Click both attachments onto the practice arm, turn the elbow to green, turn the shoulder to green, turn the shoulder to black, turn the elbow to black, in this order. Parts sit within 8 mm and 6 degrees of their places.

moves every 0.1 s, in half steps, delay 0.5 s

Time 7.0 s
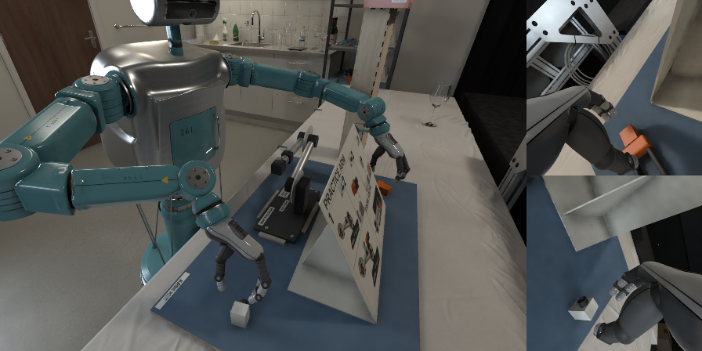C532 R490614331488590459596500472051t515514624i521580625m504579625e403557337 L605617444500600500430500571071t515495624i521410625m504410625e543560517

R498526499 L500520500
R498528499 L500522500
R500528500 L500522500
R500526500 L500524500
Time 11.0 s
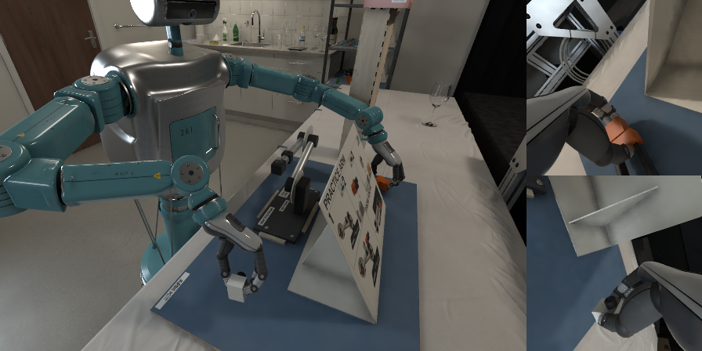C532 R490607333494591458599500487024t516528624i517567625m503566625e399554336 L606624445500600500430500571045t515482625i522423625m505422625e543564517

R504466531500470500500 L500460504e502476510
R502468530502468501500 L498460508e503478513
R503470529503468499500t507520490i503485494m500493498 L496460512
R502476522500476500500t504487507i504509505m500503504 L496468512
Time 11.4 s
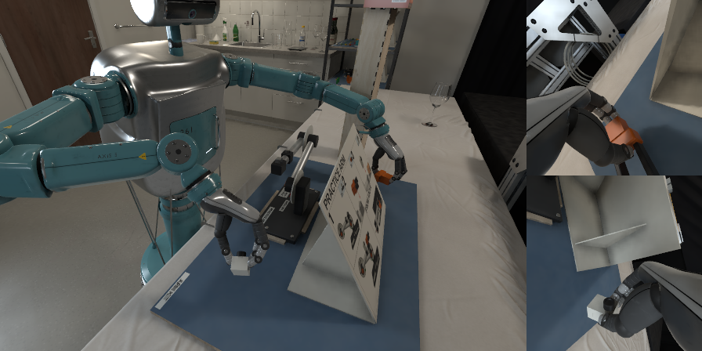C532 R491599338503591458600500507024t516528624i515567624m504566625e396551336 L606618445500600500430500571045t515482625i522423625m505422625e543562517

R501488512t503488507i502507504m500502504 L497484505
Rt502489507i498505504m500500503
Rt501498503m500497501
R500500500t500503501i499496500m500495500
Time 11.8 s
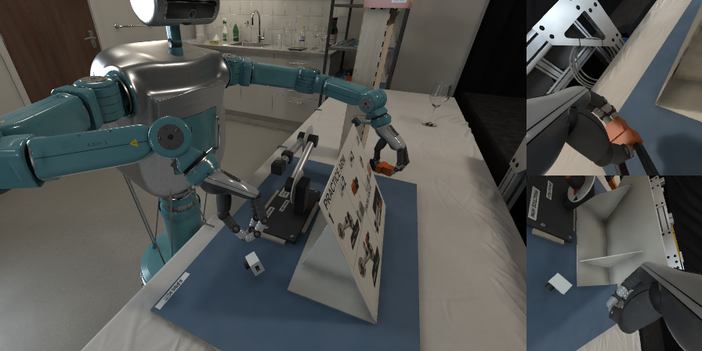C532 R492591345512590459596500529000t511547617i517554621m504556621e395549336 L606610446500600500430500571045t515482625i522423625m505422625e543557520

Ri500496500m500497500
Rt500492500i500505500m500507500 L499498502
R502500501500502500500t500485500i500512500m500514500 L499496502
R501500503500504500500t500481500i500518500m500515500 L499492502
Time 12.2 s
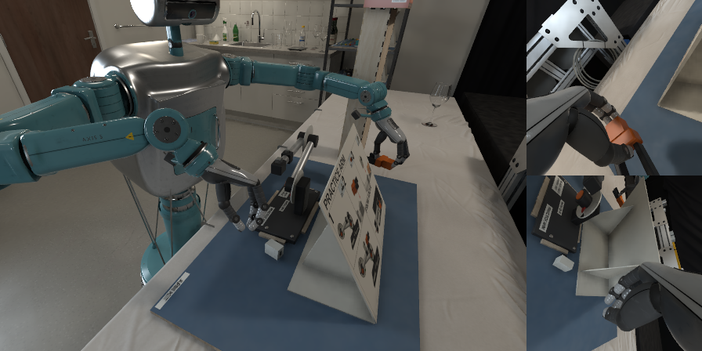C532 R493588348516590461592500539006t515538623i522559625m504558625e394548336 L605606448500600500430500571045t515482625i522423625m505422625e543555522

R503500504503504499500t500481500i500519500m500517500 L496488503t505458485
R505500503504506500500t500481500i500518500m500519500 L495484504
R506500505504510500500t500486500i500513500m500515500 L495480504
R507502508504512500500 L495478506
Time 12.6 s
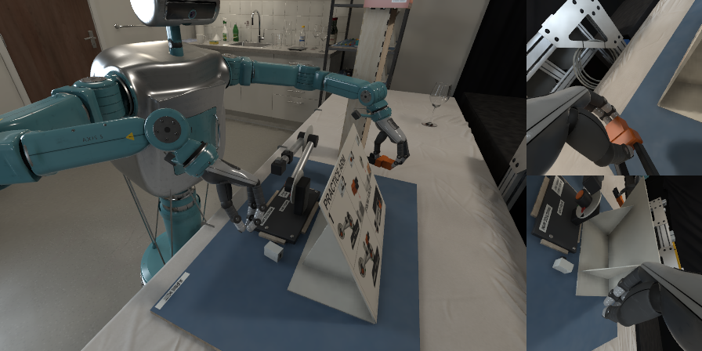C532 R493588348516590461592500539001t515539625i521556626m504555625e394548336 L605606448500600500430500571045t515482625i522423625m505422625e543555522

R507504508505512498500 L494474508
R508502506505514498500 L491470509
R509502509507516499500 L488468510
R511504513507516499500 L485468512
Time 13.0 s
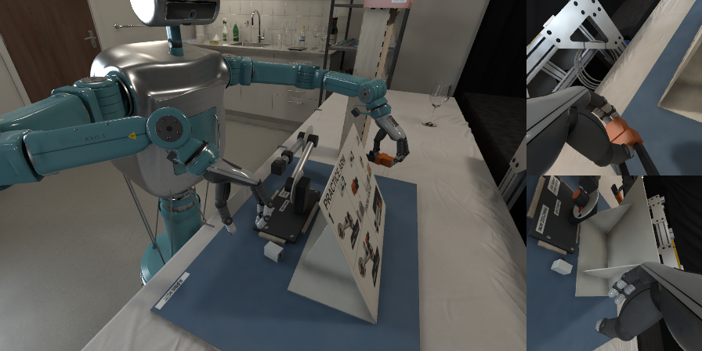C532 R493588349515591462593500536046t515517625i521578626m504577625e395548336 L604603449500600500430500571045t516482625i522423625m505422625e543555523

R513506514507518499500 L486464513
R513506514507520499500 L484462514500502500500
R512506511509520500500 L482462513
R511508513510520498500 L477462513
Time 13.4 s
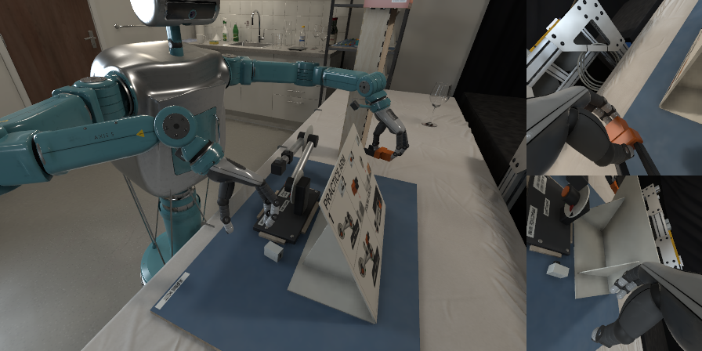C532 R495589350512592464596498527062t515508625i521585626m504585625e398548336 L603598450500600500430500571045t516482625i522423625m505422625e543552525

R511512513508520497500 L477460515
R511512513507518499500 L478462516499502502500
R511512513509518500500 L479464518
R511514513509520500500 L476466517502502501500
